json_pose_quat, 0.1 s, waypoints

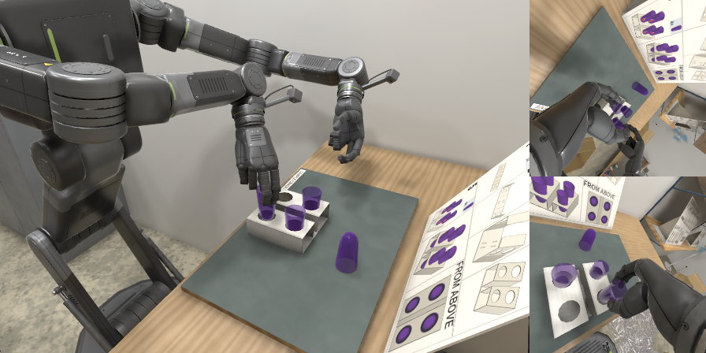R 476 46 963, 1 0 -100, 70 -72 1, 32, tips 15 22 124, 24 69 125, 6 69 125, -10 43 56, -22 41 51. L 562 230 1021, 0 -100 0, -34 0 94, 56, tips 15 -12 124, 23 -82 126, 6 -83 126, -10 -40 66, -22 -40 59. Base. Camera 789 -456 1359, -46 73 -52, 85 52 -3
{"right": {"position": [0.476, 0.046, 0.963], "rotation": [0.003, 0.927, 0.376, 0.006], "gripper": 0.032, "thumb": [0.015, 0.022, 0.124], "index": [0.024, 0.069, 0.125], "middle": [0.006, 0.069, 0.125], "ring": [-0.010, 0.043, 0.056], "little": [-0.022, 0.041, 0.051]}, "left": {"position": [0.562, 0.230, 1.021], "rotation": [0.698, 0.695, -0.122, 0.124], "gripper": 0.056, "thumb": [0.015, -0.012, 0.124], "index": [0.023, -0.082, 0.126], "middle": [0.006, -0.083, 0.126], "ring": [-0.010, -0.040, 0.066], "little": [-0.022, -0.040, 0.059]}, "base": [0.000, 0.000, 0.000]}

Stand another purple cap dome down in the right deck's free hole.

{"right": {"position": [0.475, 0.047, 0.940], "rotation": [-0.004, 0.927, 0.376, 0.001], "gripper": 0.017, "thumb": [0.017, 0.047, 0.117], "index": [0.022, 0.056, 0.121], "middle": [0.005, 0.057, 0.121], "ring": [-0.010, 0.042, 0.056], "little": [-0.021, 0.041, 0.052]}, "left": {"position": [0.561, 0.231, 1.020], "thumb": [0.015, -0.011, 0.124], "index": [0.024, -0.083, 0.126], "little": [-0.021, -0.040, 0.059]}}
